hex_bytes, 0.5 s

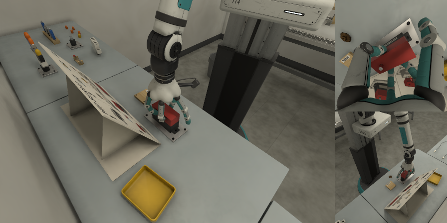R -1 445 421, 1 100 3, -72 3 -69, 43, tips 0 -31 147, 89 -29 145, 18 23 145, -18 22 145, -90 -29 145. Base. Camera 1334, 2 73 69, 100 -3 0

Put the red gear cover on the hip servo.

7FF8047A0800800800D2680080B7F380080080080F80B8017F2800802800800800800800800
